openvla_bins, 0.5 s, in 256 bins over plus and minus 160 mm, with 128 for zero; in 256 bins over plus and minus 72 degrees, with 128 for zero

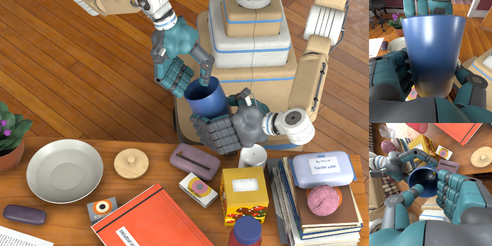R 21 -119 1621, 37 73 57, -87 5 49, 36, tips 0 -33 181, 43 29 184, 14 29 184, -14 29 184, -43 29 184. L 77 -16 1690, -79 -9 60, 49 -69 54, 92, tips 0 67 180, 43 -51 184, 14 -51 184, -14 -51 184, -43 -51 184. Camera 1581, 2 -60 -80

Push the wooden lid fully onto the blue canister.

68 144 131 138 118 140 67 128 127 128 128 129 128 128 129 128 128 129 128 128 129 128 128 128 128 128 128 128 127 128 128 128 128 128 128 128 128 128 128 128 128 128 128 128
